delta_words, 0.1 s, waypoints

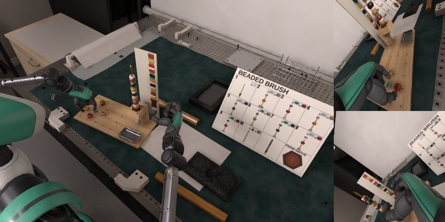R -32 631 633, -66 0 75, 75 0 66, 28, tips 16 17 107, 16 77 108, 6 44 74, -10 40 66, -22 39 60. L -379 838 824, 0 100 0, -99 0 -16, 23, tips 15 -20 125, 15 -73 126, 6 -43 74, -10 -40 66, -21 -39 60. Base. Camera 1706, 0 72 70, 100 1 0

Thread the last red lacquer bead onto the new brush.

R left 1 tipaway 0t500500500i500500500m500500499r500500500l500500500 L down 10 near 1 close 1t500500500i500500500m500500500r500500501l500500500 B500500500
